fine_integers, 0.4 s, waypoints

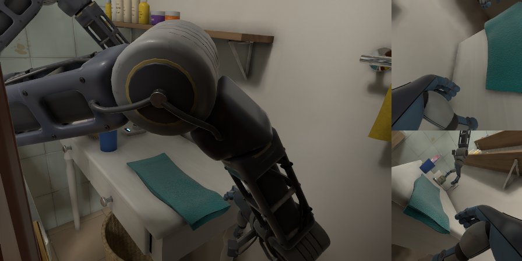R 661 -334 800, 20 47 -86, 40 76 51, 73, tips 13 -3 105, 18 82 105, 3 82 105, -11 82 102. L 728 93 871, -3 6 -100, -71 70 6, 55, tips 13 -5 104, 17 -73 105, 4 -73 105, -10 -74 103. Camera 259 -616 1200, 63 68 -38, 76 -65 8
66059,-33383,79956,6821,28640,8018,7270,1264,-343,10465,1787,8173,10548,296,8200,10487,-1055,8211,10177,72782,9278,87119,12132,-28916,-1040,5545,1272,-517,10441,1737,-7305,10512,360,-7340,10540,-1031,-7363,10262

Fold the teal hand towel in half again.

63934,-34016,78134,3290,28487,11026,7253,1245,-357,10440,1763,8186,10524,291,8204,10482,-1050,8215,10173,72751,11346,88326,10718,-29633,-448,5538,1275,-501,10423,1732,-7285,10512,386,-7320,10496,-1028,-7383,10262
